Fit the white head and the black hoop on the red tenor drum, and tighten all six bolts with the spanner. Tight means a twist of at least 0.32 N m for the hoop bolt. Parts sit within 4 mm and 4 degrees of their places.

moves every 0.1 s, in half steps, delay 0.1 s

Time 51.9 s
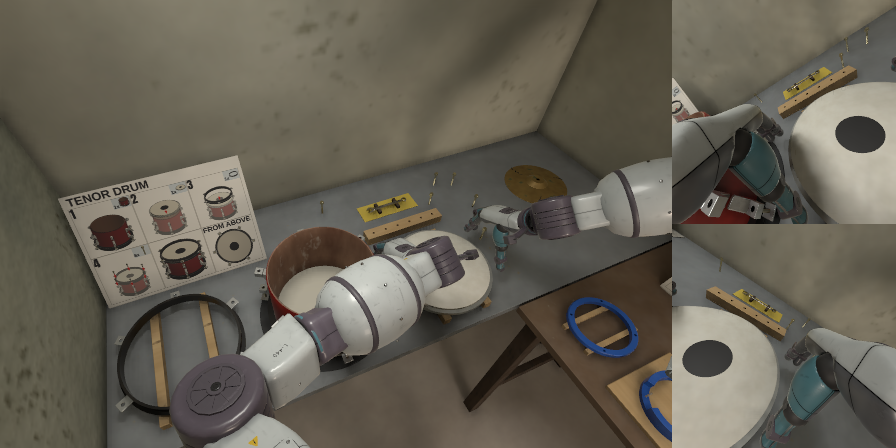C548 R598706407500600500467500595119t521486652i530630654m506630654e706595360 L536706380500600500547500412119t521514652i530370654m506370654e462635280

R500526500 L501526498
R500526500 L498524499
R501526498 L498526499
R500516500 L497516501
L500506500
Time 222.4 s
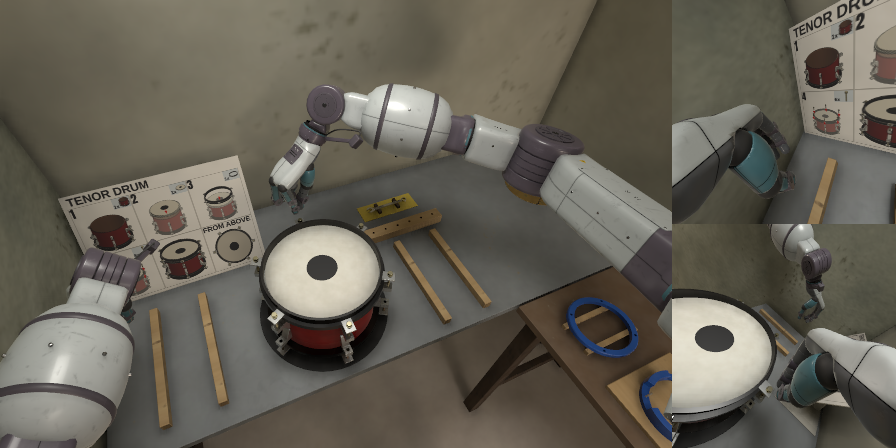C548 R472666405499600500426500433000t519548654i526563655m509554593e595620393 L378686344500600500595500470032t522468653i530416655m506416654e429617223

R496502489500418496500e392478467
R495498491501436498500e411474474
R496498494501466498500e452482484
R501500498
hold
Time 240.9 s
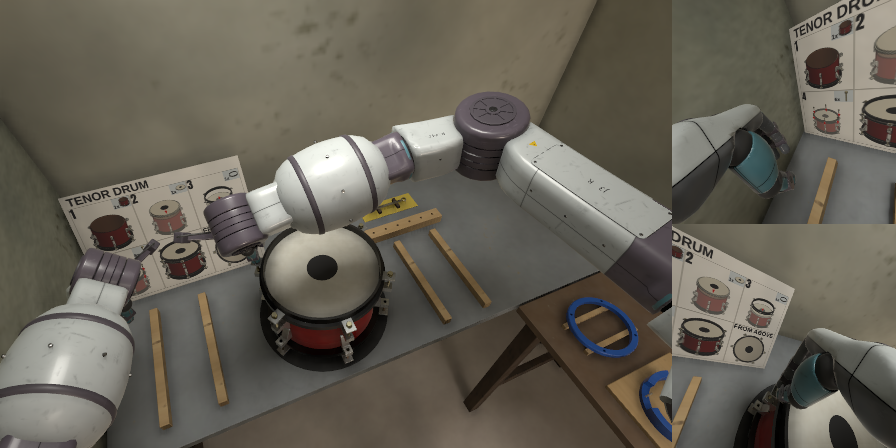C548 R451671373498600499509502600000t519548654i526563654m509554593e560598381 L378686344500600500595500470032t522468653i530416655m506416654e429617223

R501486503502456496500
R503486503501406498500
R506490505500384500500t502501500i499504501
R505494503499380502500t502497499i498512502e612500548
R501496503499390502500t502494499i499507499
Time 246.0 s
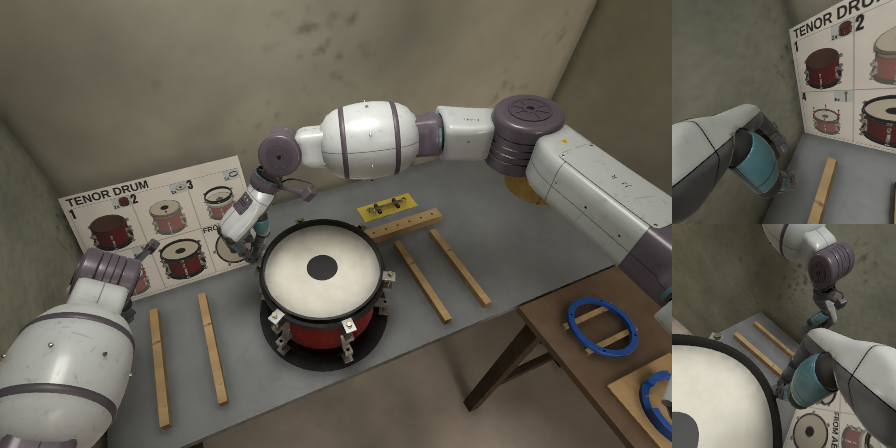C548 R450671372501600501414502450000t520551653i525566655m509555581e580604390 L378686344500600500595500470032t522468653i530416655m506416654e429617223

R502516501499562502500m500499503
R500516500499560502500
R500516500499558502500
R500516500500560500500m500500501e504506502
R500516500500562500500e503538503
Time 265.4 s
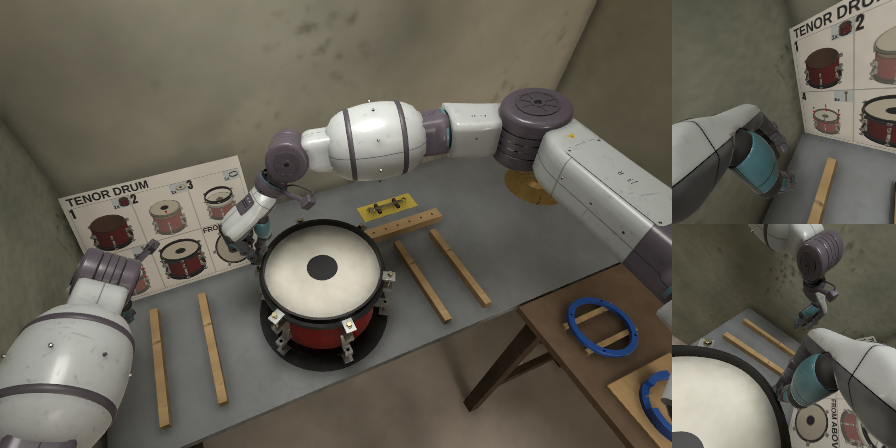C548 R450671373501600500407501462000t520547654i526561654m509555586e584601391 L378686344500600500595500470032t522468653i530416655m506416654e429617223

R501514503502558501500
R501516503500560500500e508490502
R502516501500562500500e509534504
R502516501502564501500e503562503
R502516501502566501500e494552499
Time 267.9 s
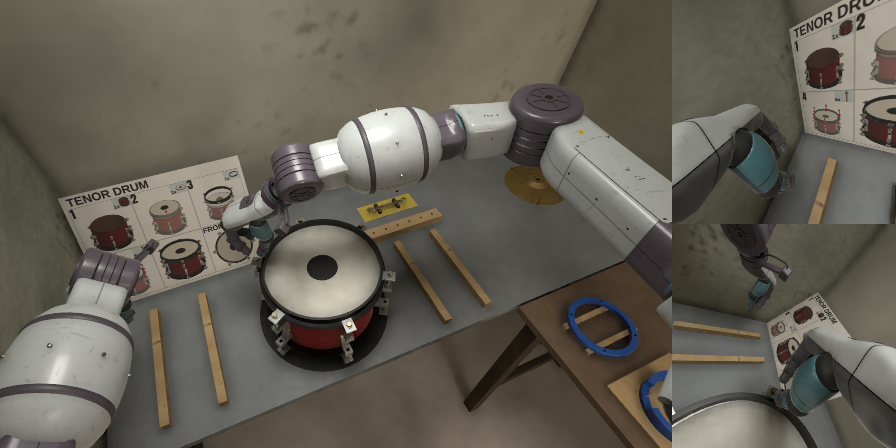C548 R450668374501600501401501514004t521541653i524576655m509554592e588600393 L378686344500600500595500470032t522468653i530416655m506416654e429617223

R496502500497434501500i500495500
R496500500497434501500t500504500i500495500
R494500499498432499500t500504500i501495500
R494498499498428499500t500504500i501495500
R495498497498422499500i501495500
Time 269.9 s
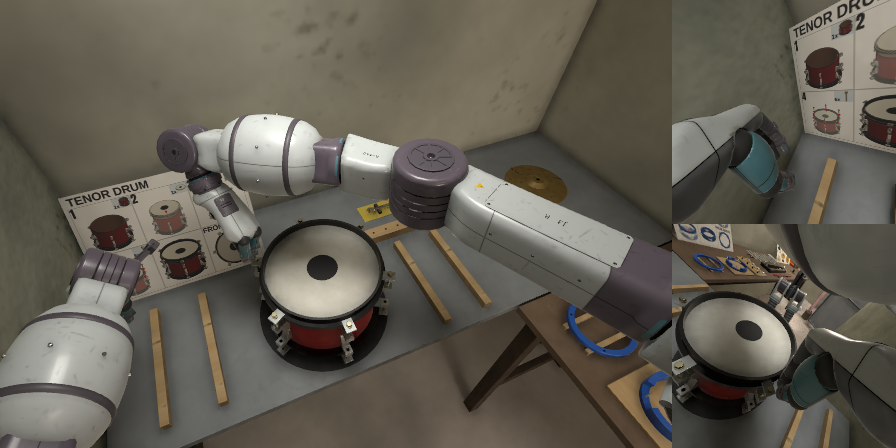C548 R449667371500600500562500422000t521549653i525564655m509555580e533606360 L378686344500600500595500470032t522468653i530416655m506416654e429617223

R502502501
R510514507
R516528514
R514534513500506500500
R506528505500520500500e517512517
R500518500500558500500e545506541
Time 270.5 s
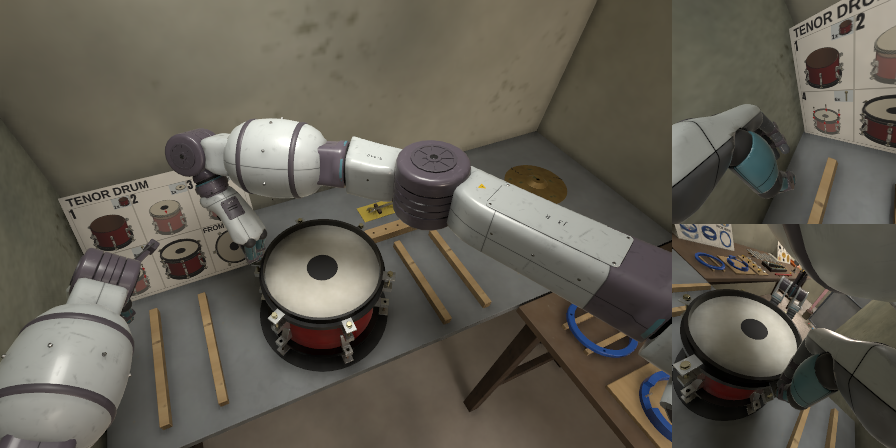C548 R451671372500600500561500421000t521549653i525564655m509556579e535609362 L378686344500600500595500470032t522468653i530416655m506416654e429617223

R497518501500594500500t502512497e584514570
R498516504497614501500t502512497i502491497e617522590
R499516506497620503500t501511497i501492497m500500501e633522593
R499516506497616503500t501509498i501495498m500499502e637514581
R500516504497610503500m500499503e628504566
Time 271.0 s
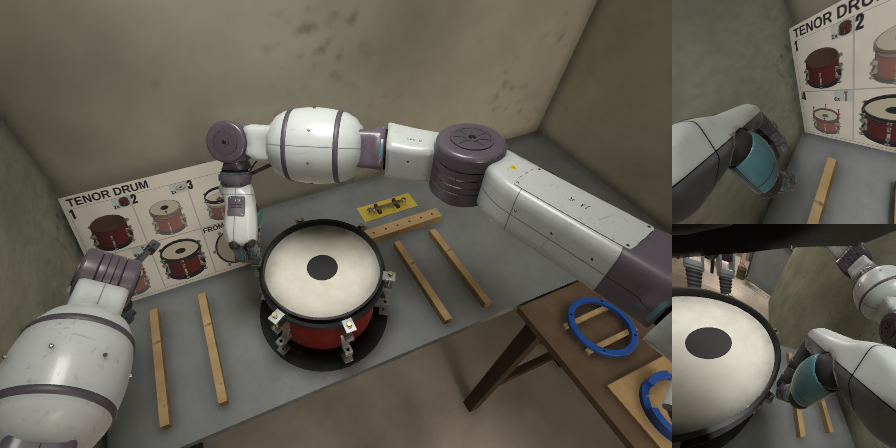C548 R451671372501600502497502400000t521549653i526563655m509556579e556610378 L378686344500600500595500470032t522468653i530416655m506416654e429617223

R498516504497598505500t502513496i502488496m500500501e609494551
R498516504497588505500m500500499e591482538
R498516504498580504500i502488496m500501498e571470527
R498516504498574504500t501505499i500497499m500500501e553462518
R498516504498566504500t501502500i500501500m500499505e541456512
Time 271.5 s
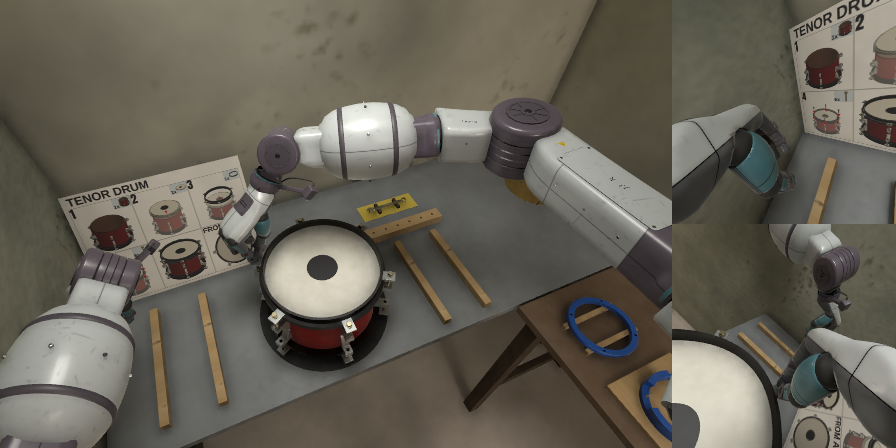C548 R450671372502600501416502445000t520550653i525564655m509555580e581605390 L378686344500600500595500470032t522468653i530416655m506416654e429618223

R500516504499560502500m500499508e523452506
R500516504499558502500m500499508e514450502
R501516503501560503500m500500507e506470501
R501516503502560501500e505512503
R501516503500562500500m500500503e505550504
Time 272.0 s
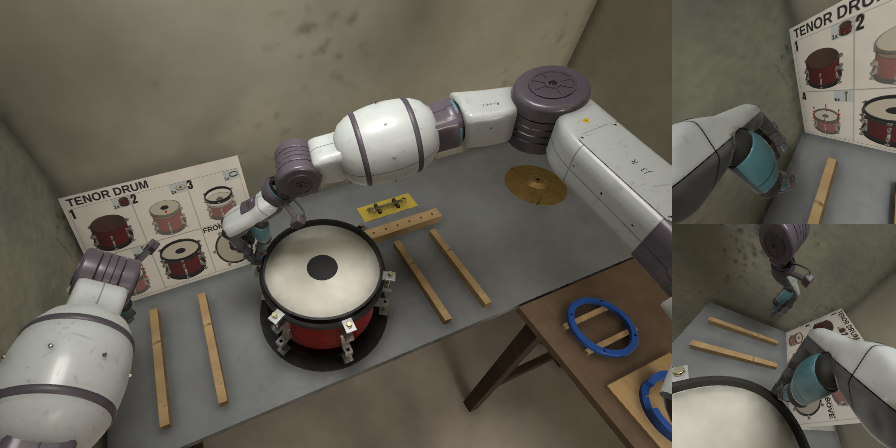C548 R450671373500600500400500498000t520548654i526563655m509554589e586592392 L378686344500600500595500470032t522468653i530416655m506416654e429617223

R501516503500562500500e497570501
R501518503502572501500e485586495
R501518503503588499500e462570487
R502518501501600498500e438540478
R502516501503610499500e416518467
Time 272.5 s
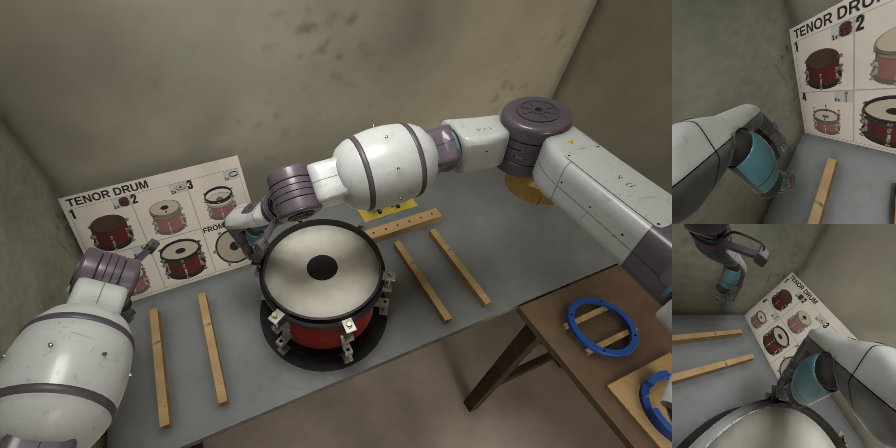C548 R450671373500600499418500557000t520549654i526564655m509554592e584607391 L378686344500600500595500470032t522468653i530416655m506416654e429617223

R502516501504618497500e397508456
R500516500502620496500e385504449
R500512500503606495500e395506447
R498500499504566495500e434508463
R497488501504514495500e480506486
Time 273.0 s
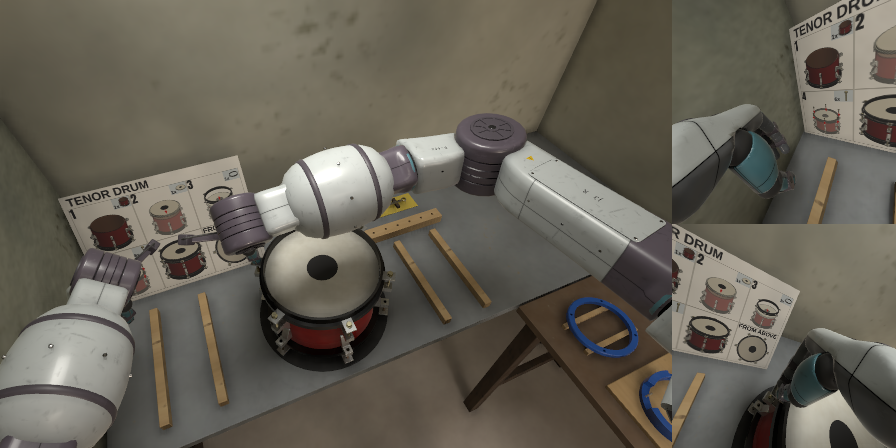C548 R451671373498600498495502600000t519548654i526564655m509554592e561609381 L378686344500600500595500470032t522468653i530416655m506416654e429618223

R501484503503454497500e536492521
R506482505501410498500e583480545
R509488504500390500500e608480552
R506490507499386502500e611486547
R501496507499392502500e599496537
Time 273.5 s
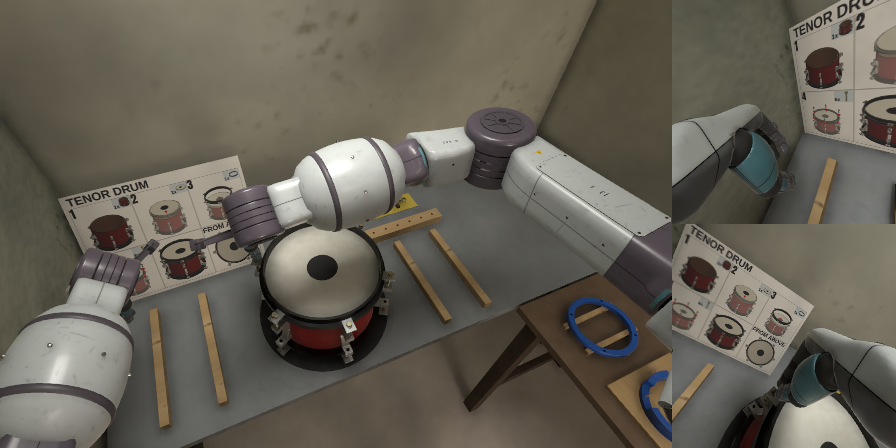C548 R451668374501600500462500592000t520548654i526564655m509554592e571607386 L378686344500600500595500470032t522468653i530416655m506416654e429617223

R498498508497400503500
R497496507497410503500e562504518
R495496506496420503500e543502511
R493494506496426503500e523504506
R494498504496444503500e512510503
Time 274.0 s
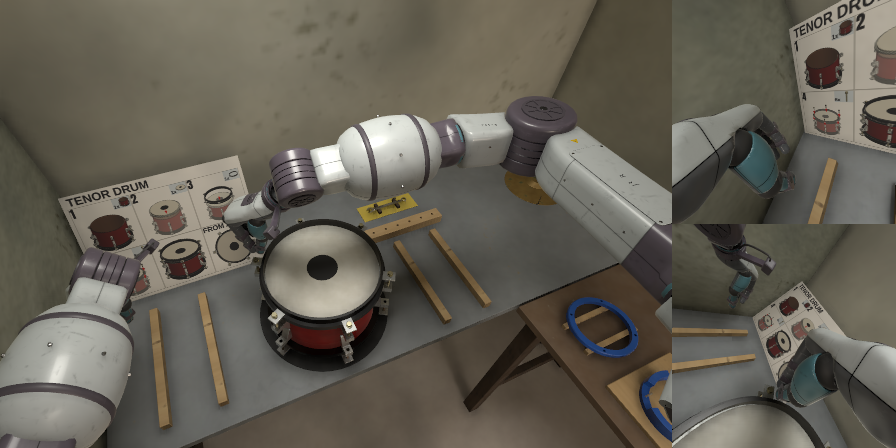C548 R451667376501600501405501531000t520548654i526564655m509554592e588606392 L378686344500600500595500470032t522468653i530416655m506416654e429617223

R496498505496472503500
hold
hold
hold
hold
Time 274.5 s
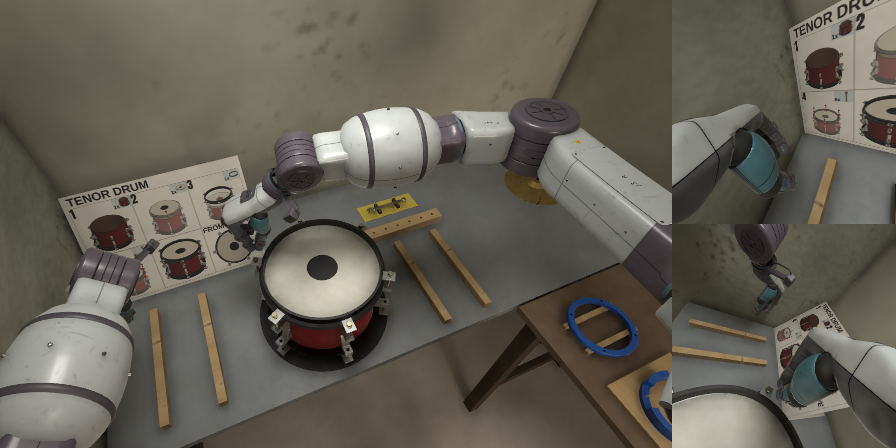C548 R450666376500600500400500506000t520548654i526564655m509554592e589607393 L378686344500600500595500470032t522468653i530416655m506416654e429617223

R500502500
R500504500
hold
hold
hold
R501514487
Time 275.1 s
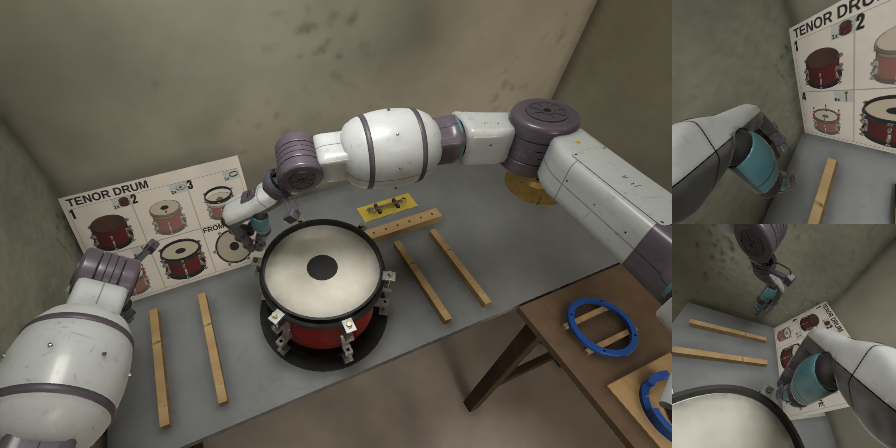C548 R450667376500600500400500506000t520548654i526564655m509554592e590608393 L378686344500600500595500470032t522468653i530416655m506416654e429617223

R499528478
R499536482500504500500
R499528493500514500500
R503520499500540500500e495530496
R502518501501566498500e485534493
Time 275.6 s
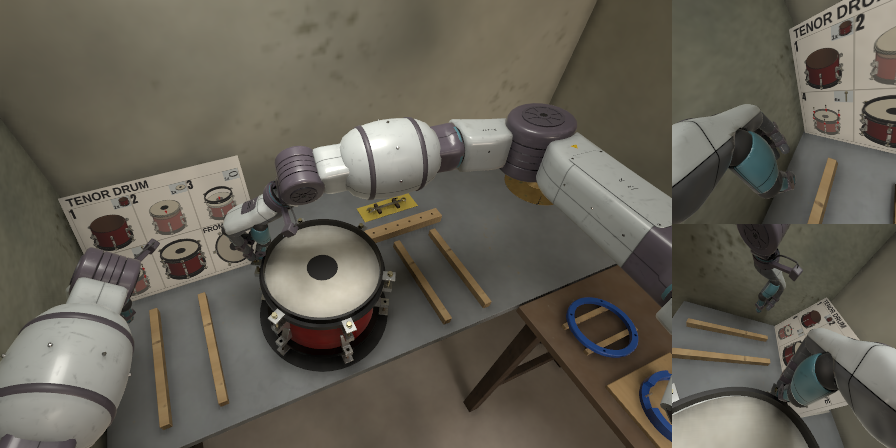C548 R450671373500600500401500514000t520548654i526563655m509554592e589610392 L378686344500600500595500470032t522468653i530416655m506416654e429617223

R502518501501580498500e469522490
R500516500501580498500e459512488
R500506500501554498500e469504490
R502492501503524499500
R507474508
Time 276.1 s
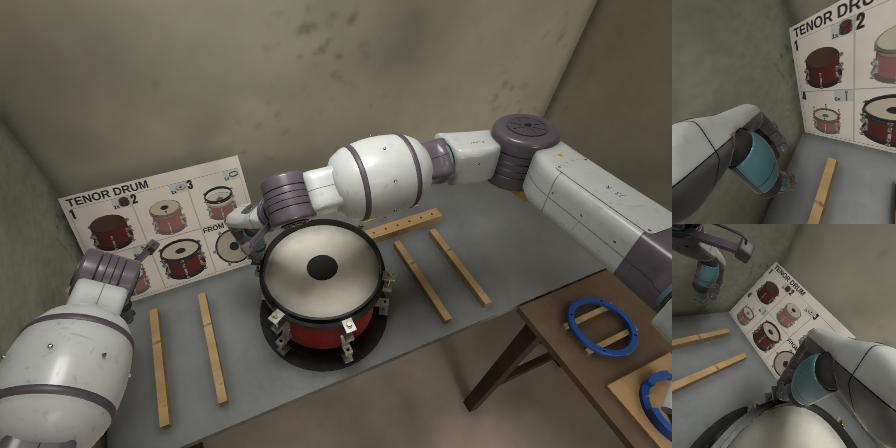C548 R450671373500600499424501565000t519549654i525564655m509554592e583614390 L378686344500600500595500470032t522468653i530416655m506416654e429618223

R516458514
R515464511500500500500
hold
hold
hold
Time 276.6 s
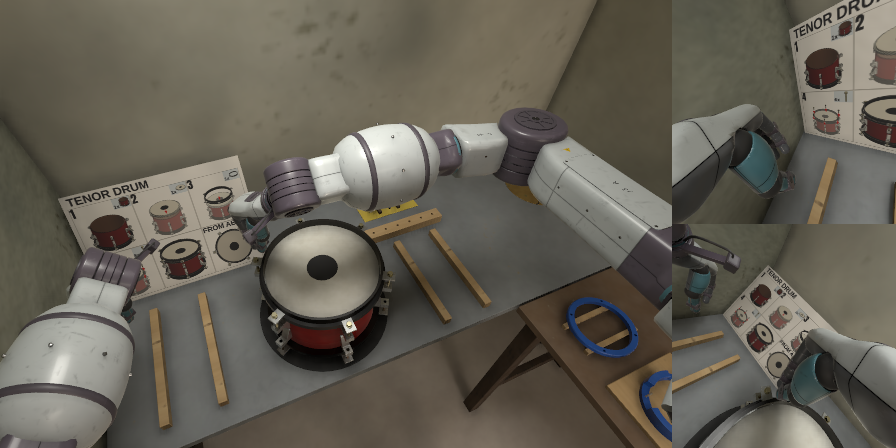C548 R453665375500600500425500566000t520548654i525564655m509554592e585611391 L378686344500600500595500470032t522468653i530416655m506416654e429617223

hold
hold
R502498501
hold
R499500502
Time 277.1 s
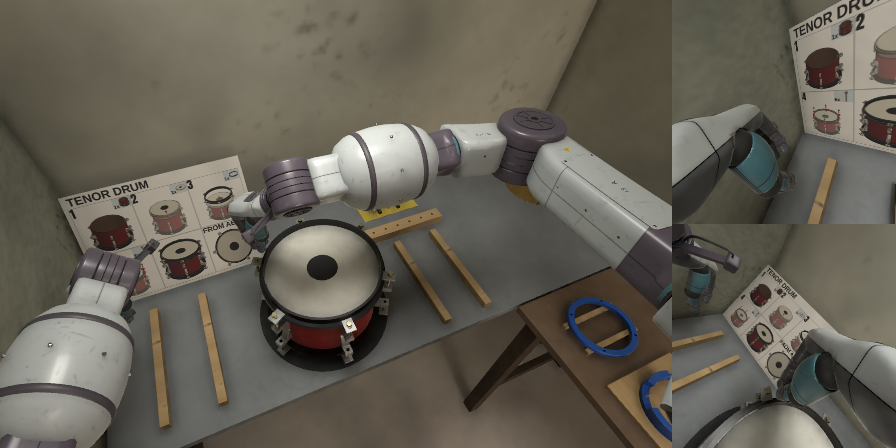C548 R453665376500600500425500566000t520548654i525564655m509554592e584611391 L378686344500600500595500470032t522468653i530416655m506416654e429617223

hold
hold
hold
hold
R497504501500468500500e517496506
R493508501500436500500
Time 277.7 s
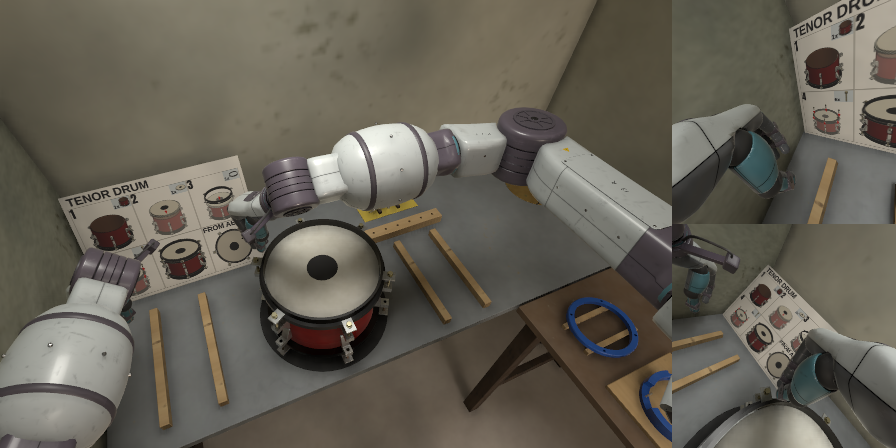C548 R452665375500600500424500564000t520548654i525564655m509554592e584611391 L378686344500600500595500470032t522468653i530416655m506416654e429617223

R493506506500424500500
R494502504497424501500
R492500503497424501500e510492502
R490500502497426501500
R491496500499428502500
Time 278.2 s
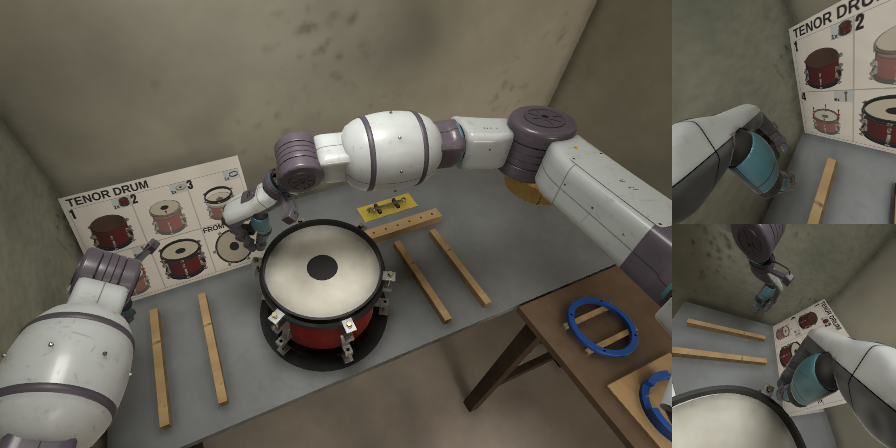C548 R451666376501600501400501503000t520548654i525564655m509554592e589611393 L378686344500600500595500470032t522468653i530416655m506416654e429617223

R493504497497428501500
R492500498497426501500e458524485
R491502496497422501500e441522479
R491498496498420499500e429518472
R493502492499420497500e417514466
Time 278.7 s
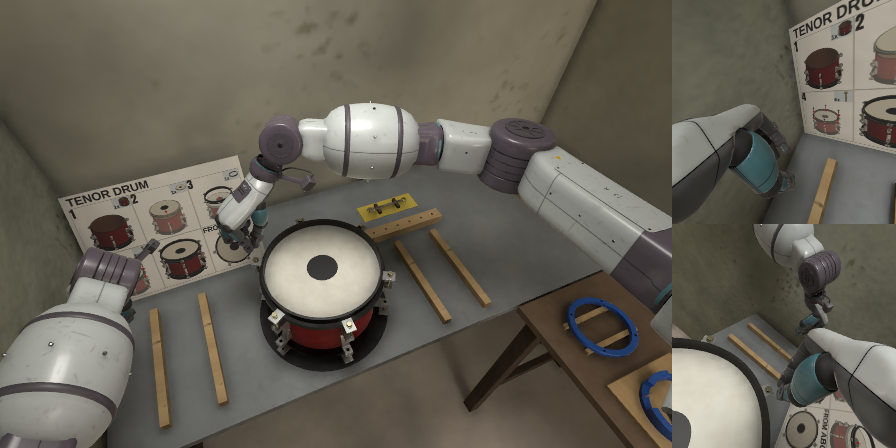C548 R449666375500600500420500440000t520548654i525564655m509554592e581615390 L378686344500600500595500470032t522468653i530416655m506416654e429617223

R493500490499420497500e408502460
R495502491501420498500e407496454
R496500489501420498500e405486449
R498498490501420498500e404472446
R501498489501420498500e403470442
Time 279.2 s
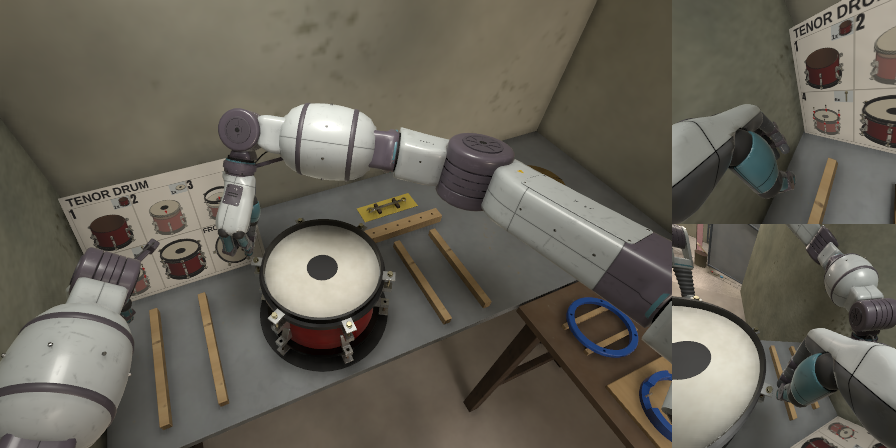C548 R448666373499600500479500402000t520548654i525564655m509554592e559616379 L378686344500600500595500470032t522468653i530416655m506416654e429617223

R502498490502420496500e406472436
R502500492502438496500e426480446
R500502496502468496500
hold
hold
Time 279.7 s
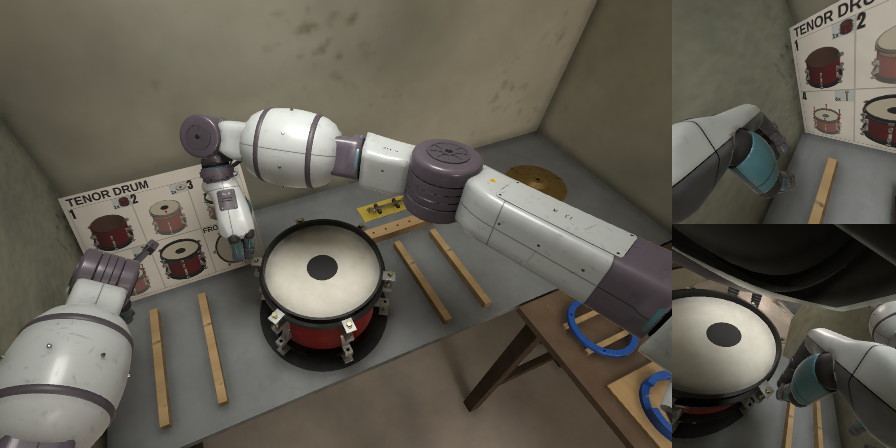C548 R448666371499600500529500404000t520548654i525564655m509554592e542611367 L378686344500600500595500470032t522468653i530416655m506416654e429617223

hold
R511516501
R520534505
R517540506500506500500
R506530505500518500500
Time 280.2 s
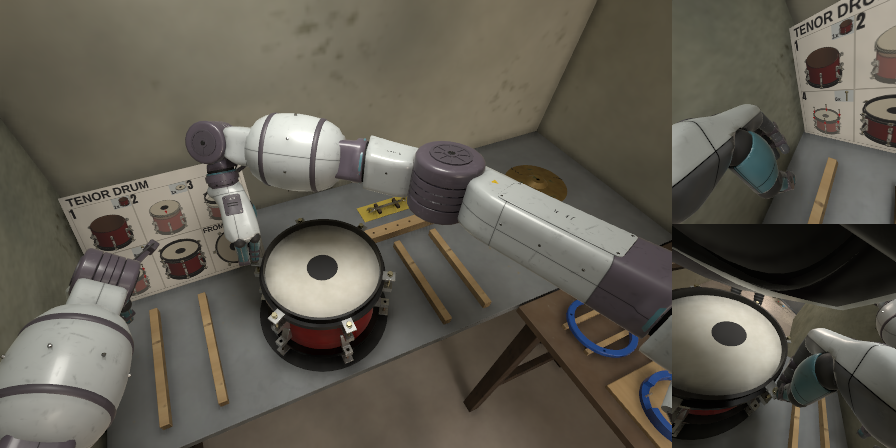C548 R451670372500600500529500404000t520548654i525564655m509554592e543613369 L378686344500600500595500470032t522468653i530416655m506416654e429617223

R499518502500554500500e557520540
R499518502500592500500t502513497i501490497m500500496e599526566
R500516504497608501500t502511497i501493498e625528573
R501516507497608503500e626522565
R500516504497600503500m500500497e616512554
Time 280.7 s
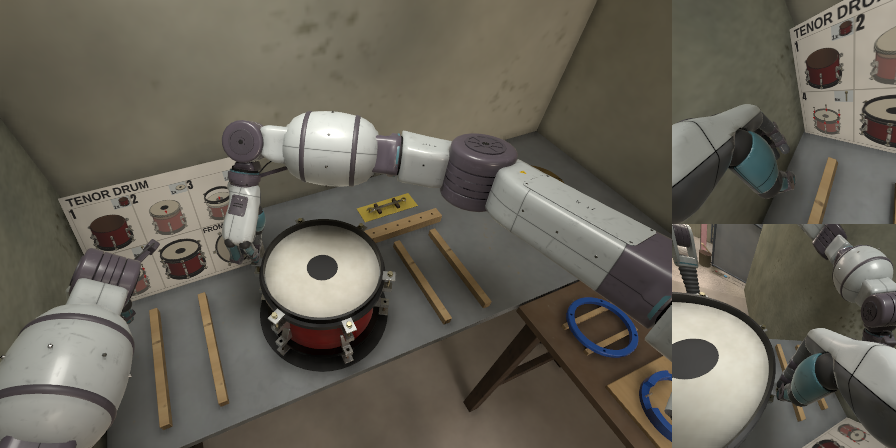C548 R451671372501600501464502407000t519549654i525563655m509554589e561617380 L378686344500600500595500470032t522468653i530416655m506416654e429617223

R498516504498590504500t503510497m500500497e599490544
R498516504498584504500e583476534
R500516504498578504500t502503499i499502500m500500501e567472527
R500516504498572504500t503503499m500500503
R500516504499568502500t503504499i499500500m500500505
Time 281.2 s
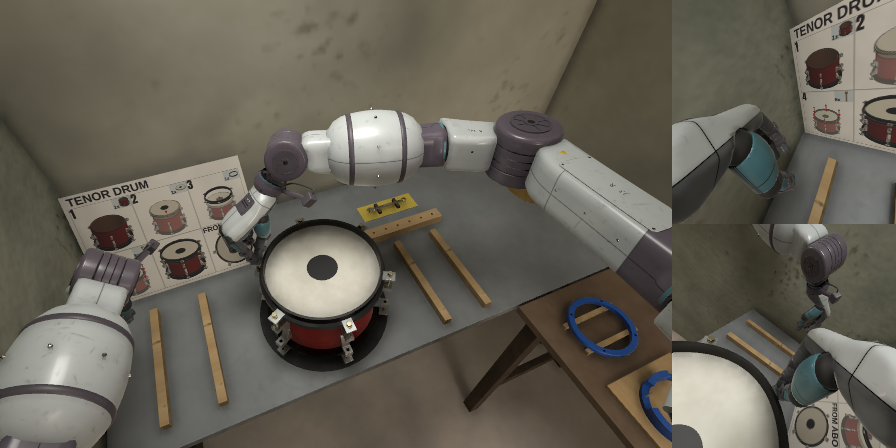C548 R450671372501600500409501458000t518548654i526563655m509554587e583612390 L378686344500600500595500470032t522468653i530416655m506416654e429617223

R500514504499562502500t504511497i501493498m500500501
R500504504502542501500t504513496i501491497m500500497e514492504
R500490504502518501500t504511497i501494498
R499474513t504509498i501495499m500500496
R499460522t503511497i501492498m500500497
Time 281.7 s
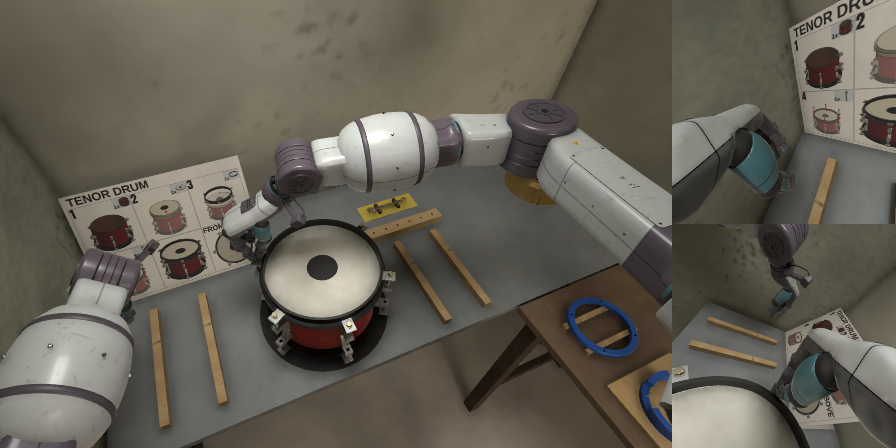C548 R450670373500600500400500494000t519550653i525564655m509554586e589608393 L378686344500600500595500470032t522468653i530416655m506416654e429618223

R501468518t503508498i501494498m500501497
R501486507t503502499i500501500m500500502
Rt503509497i501494498
Rt503510497i501492497m500500501
Rt503514496i502487496m500501497
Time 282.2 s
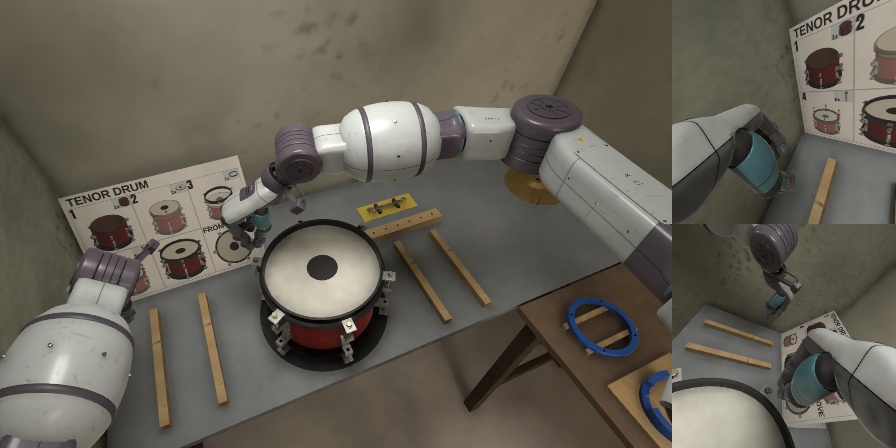C548 R450665376500600500400500494000t519550653i525565655m509554586e589606393 L378686344500600500595500470032t522468653i530416655m506416654e429617223

R500500500m500500496
Rt504511497i502490497m500500496
R500516491t503502500i500499500m500500499
R500538480t503501500i500501500m500500504e496510498
R500546480500504500500m500500507e496512498
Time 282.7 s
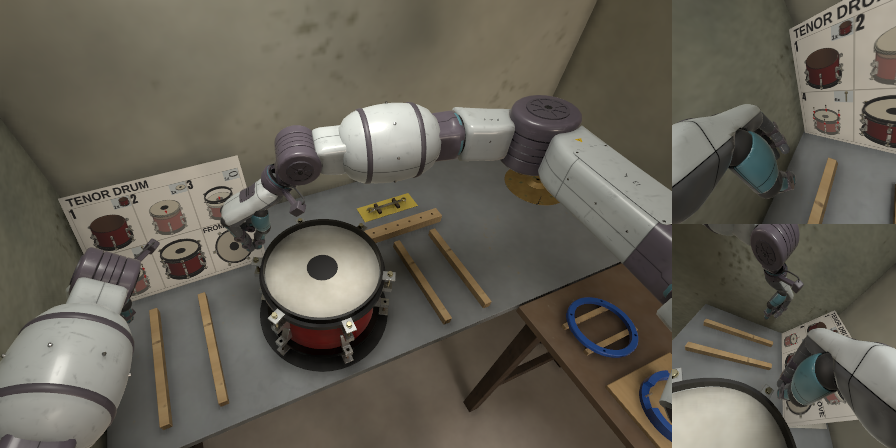C548 R450665376500600500400500494000t519550654i526564655m509555582e589606393 L378686344500600500595500470032t522468653i530416655m506416654e429617223

R500536491500510500500m500500508
R502524496500530500500m500500506e503528499
R503518499498554499500e500556496
R502516501498572499500m500500502e490556493
R500516500501580498500e476532491
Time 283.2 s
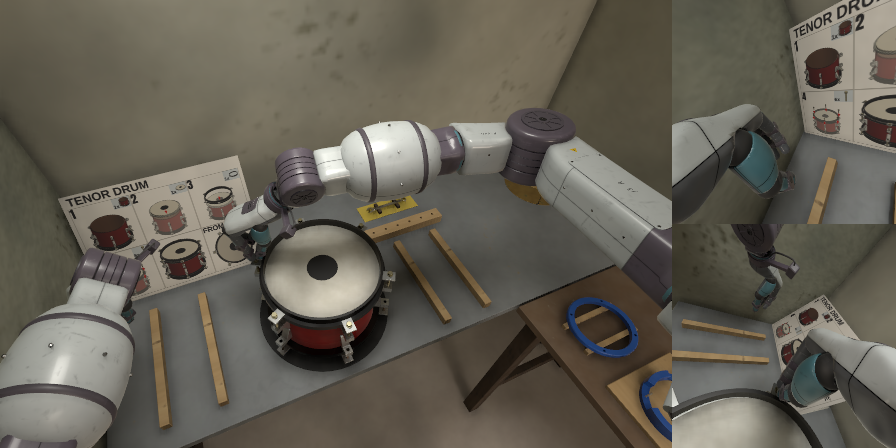C548 R450671373500600500401500515000t518549654i526563655m509554591e589612392 L378686344500600500595500470032t522468653i530416655m506416654e429617223

R501510498503568499500m500500501e469510490
R501496498503538499500
R505480504
R511464514
R514460518i499501500
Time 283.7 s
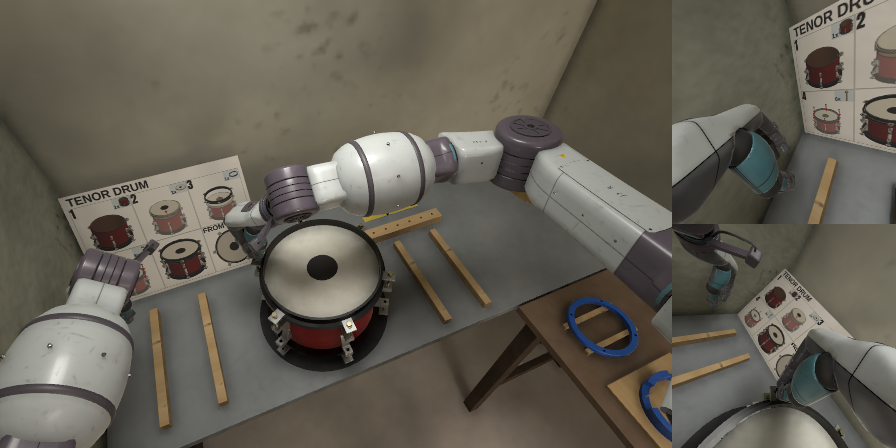C548 R451669374500600500417500556000t519548654i526563655m509554592e585615391 L378687344500600500595500470032t522468653i530416655m506416654e429617223

R508476510
hold
hold
hold
hold
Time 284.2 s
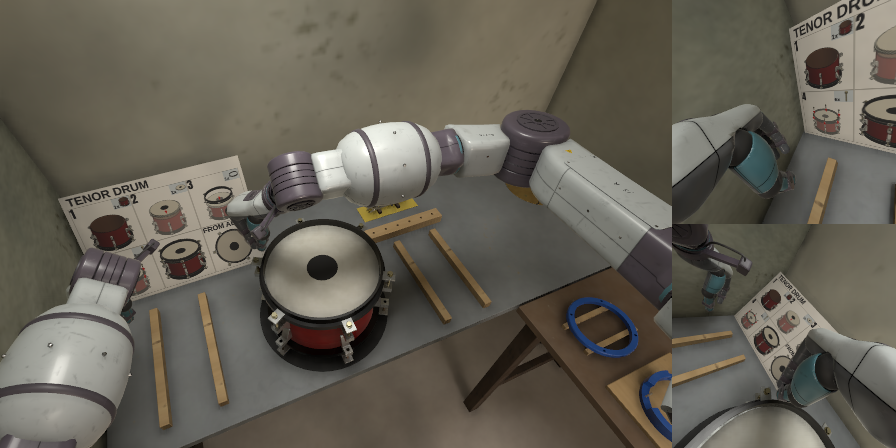C548 R452665376500600500417500556000t519548654i525563655m509554592e587612392 L378686344500600500595500470032t522468653i530416655m506416654e429617223

hold
R503492493500486500500
R504486482500470500500e517490506
R506488477500452500500e523490506
R509496471500440500500e525498507
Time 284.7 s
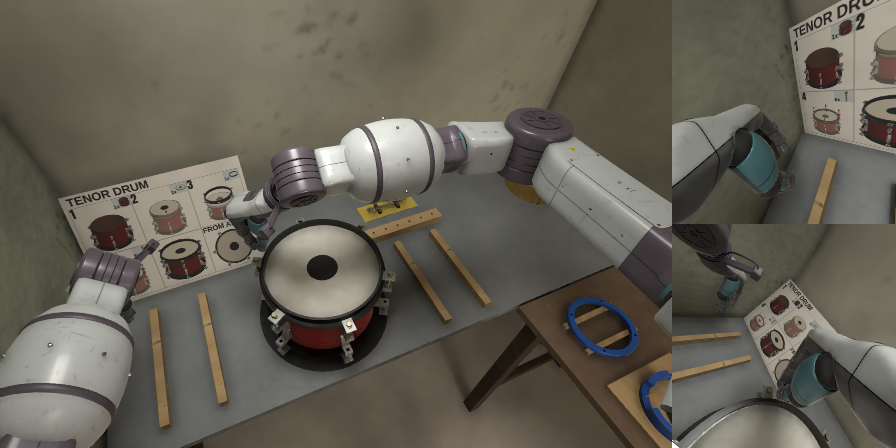C548 R453663373500600500410500544000t519548654i525563655m509554592e588612392 L378686344500600500595500470032t522468653i530416655m506416654e429617223

R510500469497436501500e522502506
R508502468497434501500
R508498468497432501500
R509502467498432499500
R508502468498432499500
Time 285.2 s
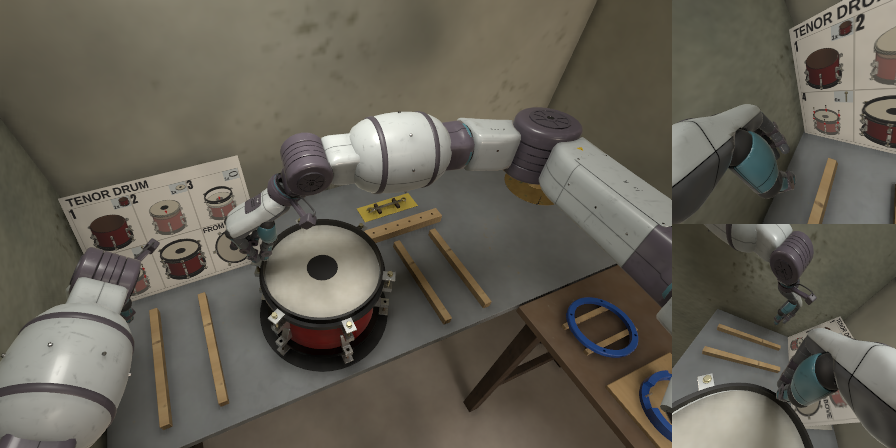C548 R455663365500600501401500486000t519548654i525563655m509554592e592612393 L378686344500600500595500470032t522468653i530416655m506416654e429617223

R508500468498432499500
R508500468498432499500
R509500467498432499500e462516487
R507500466498432499500e454512485
R507498466498434499500e447510482
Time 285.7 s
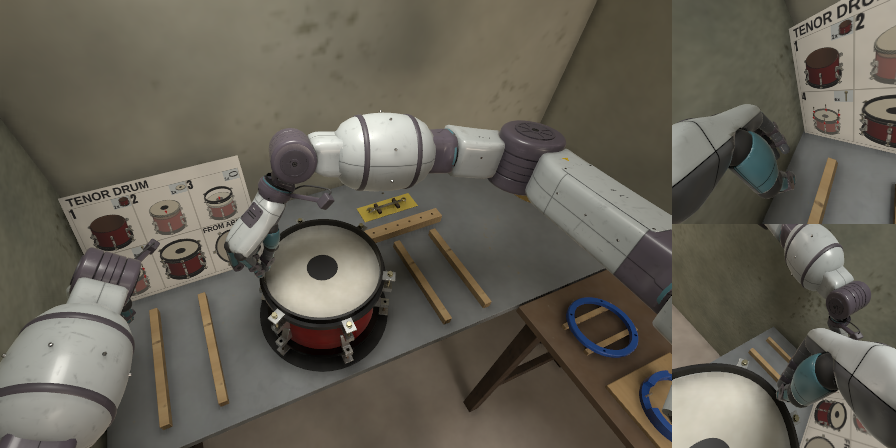C548 R458663357499600501427500432000t519548654i525563655m509554593e587617391 L378686344500600500595500470032t522468653i530416655m506416654e429617223

R507504466499434497500e441512479
R507500466499432497500e437506475
R508502464499432497500e433504473
R507498466499432497500e434498471
R509500467502432496500e433496469
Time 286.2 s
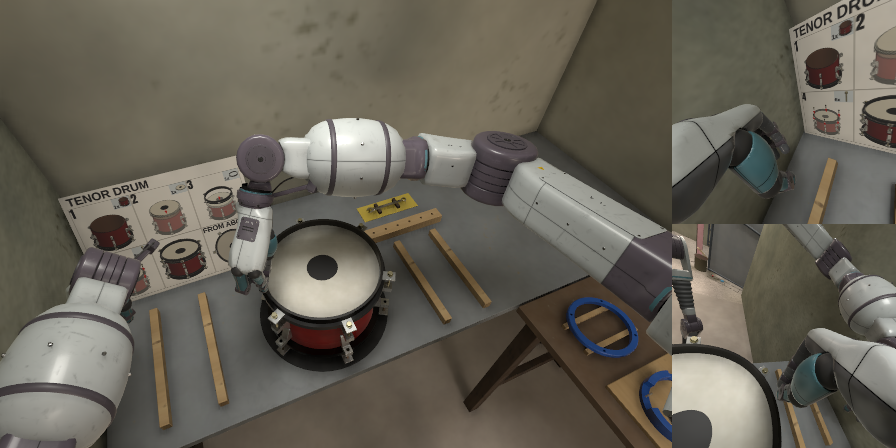C548 R460663348499600500479500402000t519548654i525563655m509554593e573620386 L378686344500600500595500470032t522468653i530416655m506416654e429617223

R509500467502432496500e434494467
R507500466501432498500e436492468
R507502466501432498500e438490467
R508500468502436496500e444488468
R507500470502442496500e454474472
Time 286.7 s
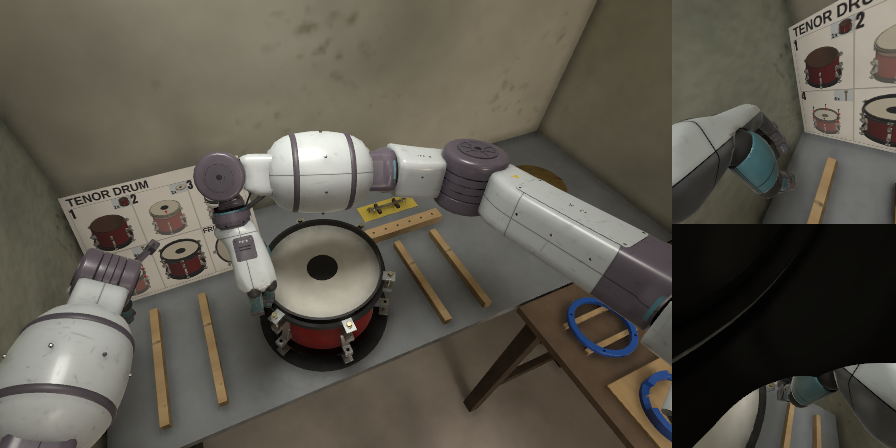C548 R462663339499600499538500408000t519548654i525563655m509554593e558619378 L378686344500600500595500470032t522468653i530416655m506416654e429618223

R506512478502458496500e466468482
R504518486501472498500e478468490
R503516495e491482496
hold
hold
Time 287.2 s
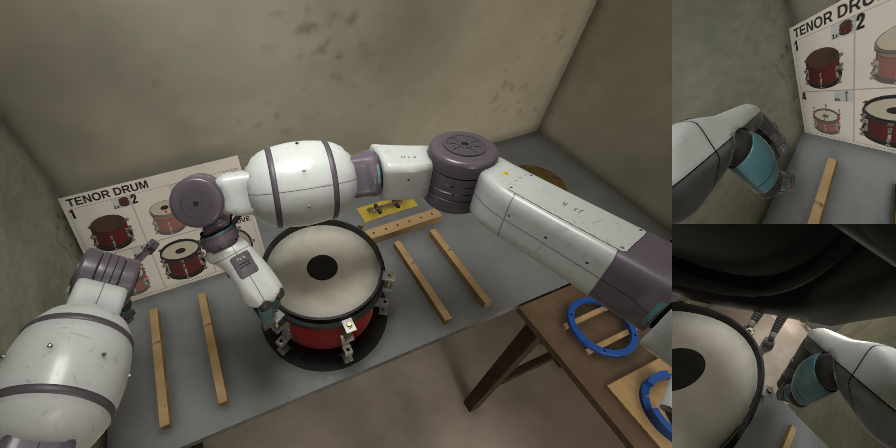C548 R463666335500600500562500422000t519548654i525563655m509554593e550612374 L378686344500600500595500470032t522468653i530416655m506416654e429617223

hold
R500500500
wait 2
R508510506
R515524511
R515532511500504500500
R506530505500512500500
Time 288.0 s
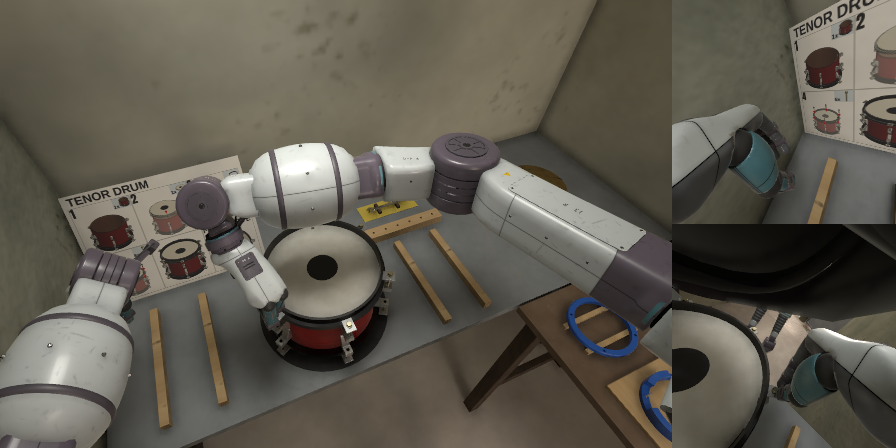C548 R465669336500600500562500421000t519548654i525563655m509554593e552614375 L378686344500600500595500470032t522468653i530416655m506416654e429617223

R501520503500548500500e538514522
R499516502500590500500e573516543
R498516504500614500500e603518554
R500516504499620502500e612514554
R500516504497612501500e611506547
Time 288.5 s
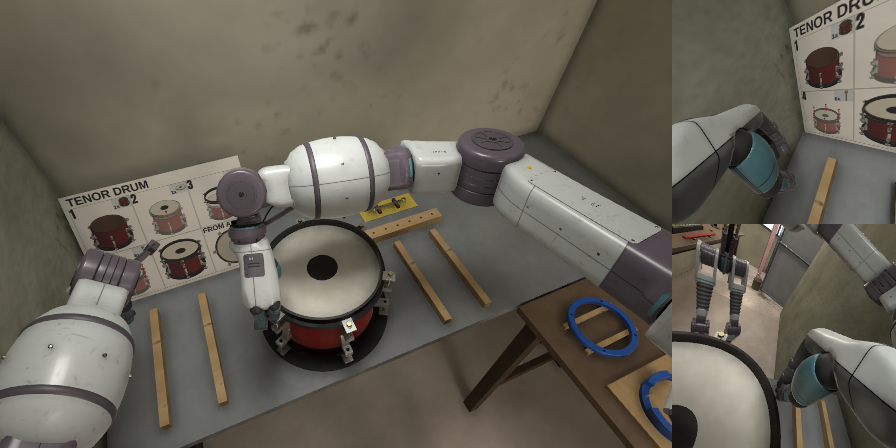C548 R465670337501600502512502401000t518548654i525563654m509554593e565616383 L378686344500600500595500470032t522468653i530416655m506416654e429618223

R500516504497602503500e599496537
R500516504497592503500e585488531
R500516504498582504500e569480523
R501516503498574504500e551476517
R501512503498570504500
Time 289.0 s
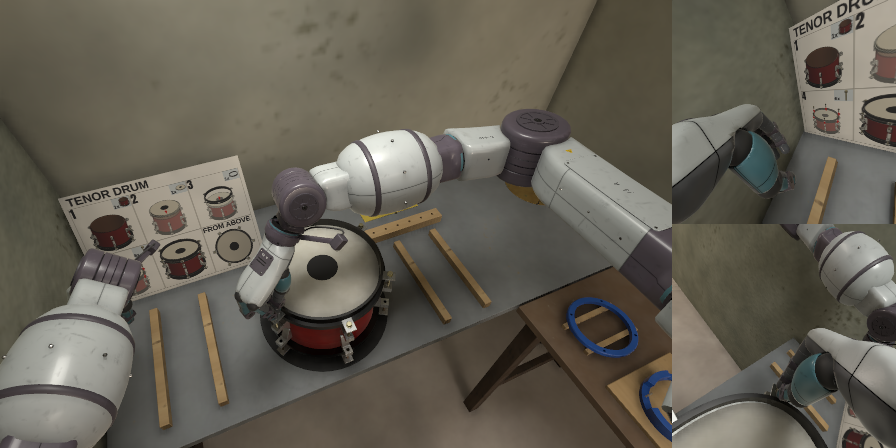C548 R465671337501600501426501433000t519549654i526561654m509554593e587612392 L378686344500600500595500470032t522468653i530416655m506416654e429618223

R501514503499568502500e532494508
R501514503499568502500
R503516503500568500500
R503516504500572500500
R503516504500578500500
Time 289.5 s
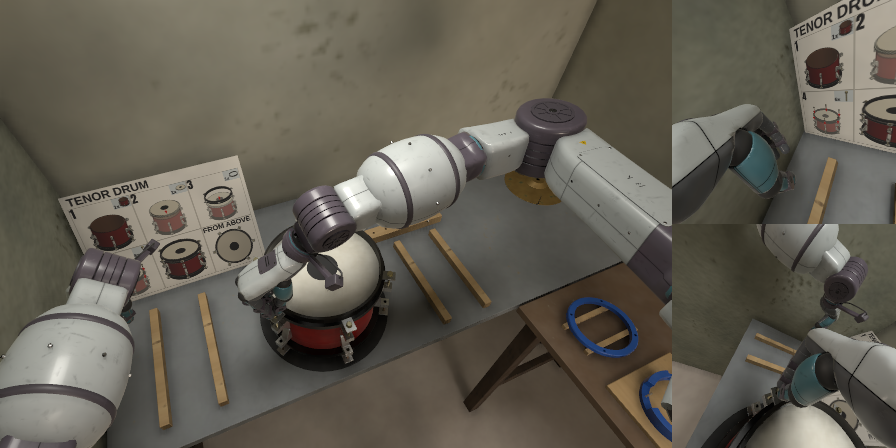C548 R465670337501600499401501488000t517550653i525563655m509554593e593608393 L378686344500600500595500470032t522468653i530416655m506416654e429617223

R503516504502582501500
R501516503503586499500e449518485
R502514501503598499500e427514477
R502514501503608499500e407518468
R500514500503614499500e392524457
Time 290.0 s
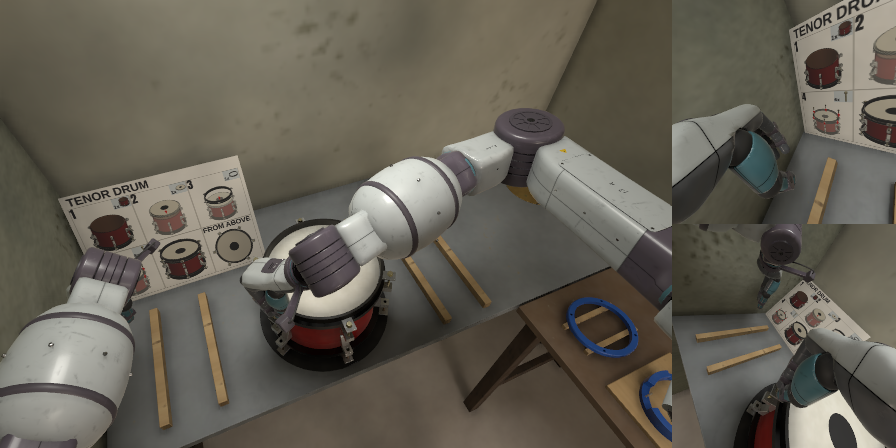C548 R465671338499600498422500562000t518548654i525562654m509554593e583611391 L378686344500600500595500470032t522468653i530416655m506416654e429617223

R500516500502616496500e386532447
R501516498503610495500e392536443
R501516498503602495500e401488447
R501506498504574495500e426434464
R500494500504536495500e458418481
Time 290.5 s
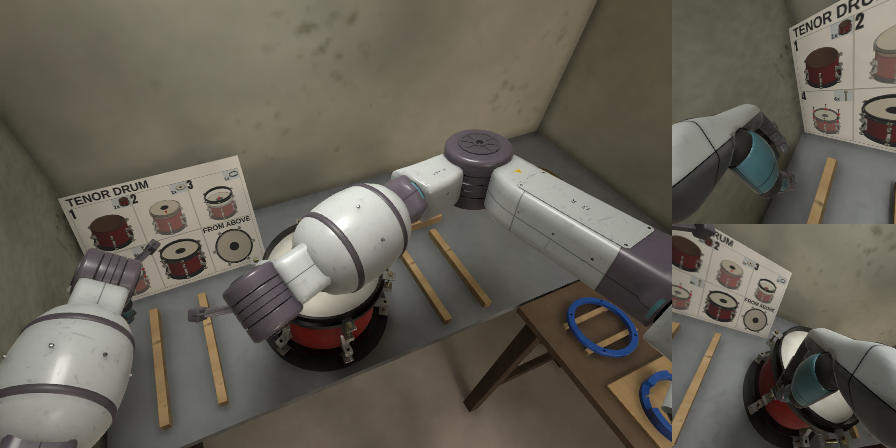C548 R466671338498600498499502600000t517548654i525562654m509554593e559615379 L378686344500600500595500470032t522468653i530416655m506416654e429618223

R499486502502488496500e496416500
R500486504501444498500e536426523
R503486504500416500500e565446537
R505492503500398500500t503502499i499504501e589468546
R501492503499386502500t503497499i499510502e611476551
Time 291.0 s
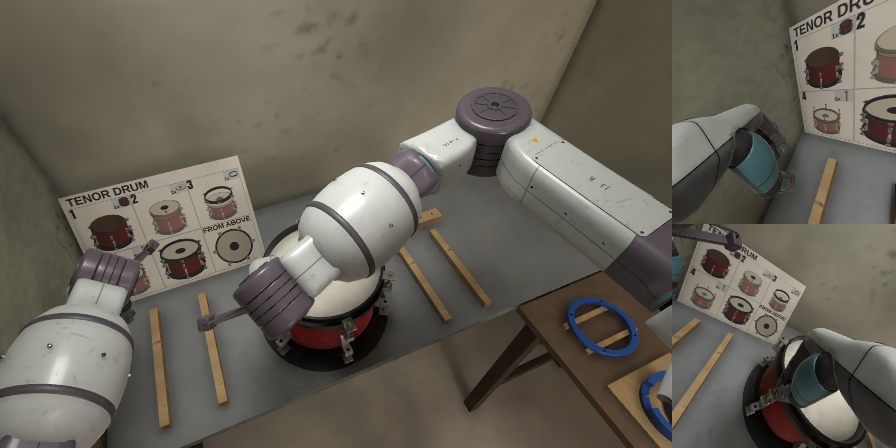C548 R466668338500600500472500596000t518548654i525563654m509554593e561597381 L378686344500600500595500470032t522468653i530416655m506416654e429618223

R500496504499384502500t503494499i498513501e615488547
R498498504497390501500t502494500i499508500
R498496504497402503500i499508499e588500528
R497498503497414503500i499504499e568492520
R496498503496424503500i500503500e548476511
